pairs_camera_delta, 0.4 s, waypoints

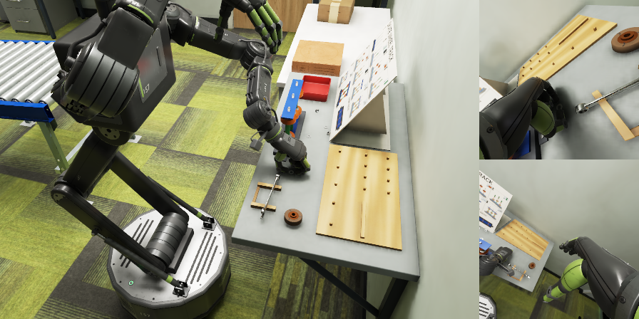R 13 -234 738, 3 74 67, 96 16 -22, 96, tips 15 -12 123, 21 106 124, 4 106 125, -13 107 122, -28 104 102. L 160 43 1152, 7 75 66, -96 -12 24, 7, tips 17 -31 105, 18 -63 106, 6 -44 73, -10 -40 66, -21 -39 59. Base. Camera 1599, -3 -75 -67

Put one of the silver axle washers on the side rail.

R: position x=+1 y=+0 z=+0 rotation rx=-0.1 ry=+0.0 rz=+0.0 | L: position x=+0 y=+1 z=+1 rotation rx=+0.0 ry=+0.4 rz=+0.3 grip=+4 thumb thumb_x=+0 thumb_y=+3 thumb_z=+3 index index_x=-1 index_y=-3 index_z=+1 middle middle_x=+0 middle_y=+0 middle_z=+1 ring ring_x=+0 ring_y=+0 ring_z=+1 little little_x=+0 little_y=+0 little_z=+1 | base forward=+0 left=+0 turn_left=+0.0
